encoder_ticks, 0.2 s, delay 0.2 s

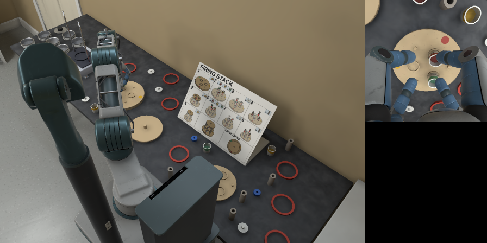R joints 21 14 52 62 0 65 -20, 631 -350 888, 1 0 -100, 97 -26 1, 56, tips 0 -38 158, 37 0 157, 0 38 158, -38 0 158. Torso joints 593. Base. Camera -419 260 1907, 47 -48 -74, -71 -70 0
2286,2209,2645,2753,2045,2790,1820,56,0,-38,158,37,0,157,0,38,158,-38,0,158,593,0,0,2048

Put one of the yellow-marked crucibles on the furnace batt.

2274,2316,2425,3046,2052,2712,1707,56,0,-38,158,38,0,157,0,37,158,-38,0,158,593,0,0,2048
